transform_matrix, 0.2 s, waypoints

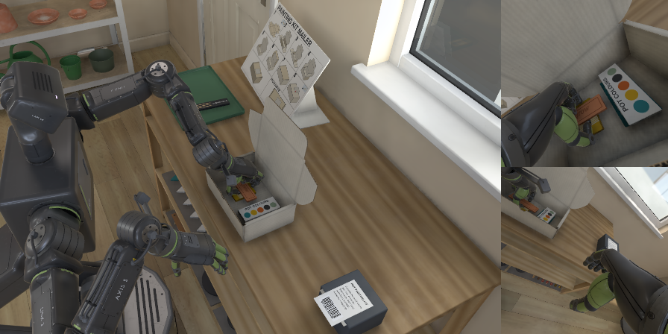R 340 -326 952, 0 0 -100, 100 8 0, 78, tips 15 1 124, 21 93 126, 4 93 126, -12 94 122, -27 93 108. L 531 -8 809, 1 0 -100, -97 -24 -1, 27, tips 16 -18 107, 16 -75 107, 6 -45 65, -10 -41 57, -21 -40 52. Base. Camera 290 -902 1843, 20 68 -71, 97 -26 2
right matrix: -0.084 0.996 0.002 0.340 0.996 0.084 -0.005 -0.326 -0.005 0.002 -1.000 0.952; gripper: 0.078; thumb: 0.015 0.001 0.124; index: 0.021 0.093 0.126; middle: 0.004 0.093 0.126; ring: -0.012 0.094 0.122; little: -0.027 0.093 0.108
left matrix: 0.241 -0.971 0.006 0.531 -0.971 -0.241 0.000 -0.008 0.002 -0.006 -1.000 0.809; gripper: 0.027; thumb: 0.016 -0.018 0.107; index: 0.016 -0.075 0.107; middle: 0.006 -0.045 0.065; ring: -0.010 -0.041 0.057; little: -0.021 -0.040 0.052
base: 0.000 0.000 0.000

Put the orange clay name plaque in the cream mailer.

right matrix: -0.084 0.996 0.003 0.340 0.996 0.084 -0.006 -0.326 -0.006 0.002 -1.000 0.952; ring: -0.012 0.093 0.122; little: -0.027 0.095 0.108
left matrix: 0.242 -0.970 0.006 0.531 -0.970 -0.242 -0.001 -0.009 0.002 -0.006 -1.000 0.811; gripper: 0.030; thumb: 0.015 -0.015 0.106; index: 0.016 -0.076 0.108; middle: 0.006 -0.045 0.071; ring: -0.010 -0.041 0.062; little: -0.022 -0.039 0.056
